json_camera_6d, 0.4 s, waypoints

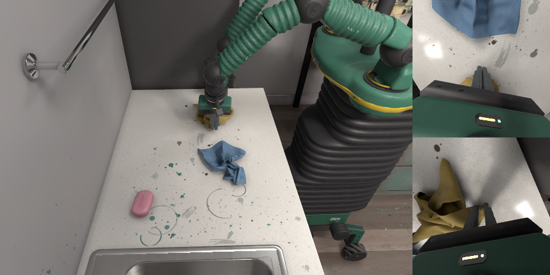R 72 -147 1239, 0 74 67, 36 -62 69, 17. L 31 -45 1085, 1 57 82, -100 -6 6, 2. Base. Camera 1642, 0 -74 -67
{"right": {"position": [0.072, -0.147, 1.239], "rotation": [-0.931, -0.246, 0.270, 0.365, -0.621, 0.693], "gripper": 0.017}, "left": {"position": [0.031, -0.045, 1.085], "rotation": [-0.088, 0.817, -0.570, -0.996, -0.064, 0.061], "gripper": 0.002}, "base": [0.000, 0.000, 0.000]}

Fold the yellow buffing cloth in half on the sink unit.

{"right": {"position": [0.071, -0.144, 1.239], "rotation": [-0.931, -0.243, 0.272, 0.365, -0.626, 0.689], "gripper": 0.006}, "left": {"position": [0.031, -0.045, 1.085], "rotation": [-0.087, 0.817, -0.570, -0.996, -0.063, 0.061], "gripper": 0.001}, "base": [0.000, 0.000, 0.000]}
